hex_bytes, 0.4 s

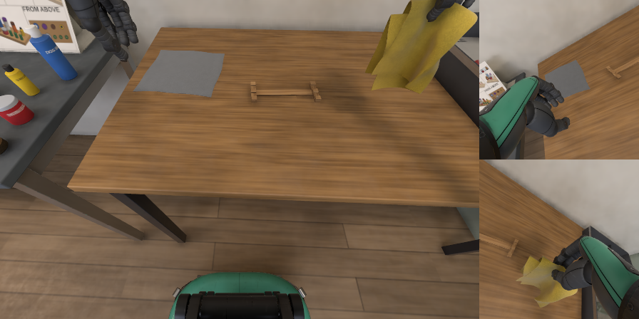R 323 129 385, 0 100 0, 21 0 98, 0, tips 15 39 123, 23 52 126, 4 51 125, -13 47 121, -27 49 109. L -186 155 328, 17 98 8, 1 8 -100, 30, tips 15 -24 125, 21 -69 125, 4 -69 126, -13 -69 122, -27 -71 109. Base. Head 0 43. Camera 387, 0 83 55, 100 0 0

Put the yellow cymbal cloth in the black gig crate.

800800800800800800FFF800800800800800800800800800800800800800800800800800800800800800AF58008008008008008008008008008008008008008008007C33AD869800800
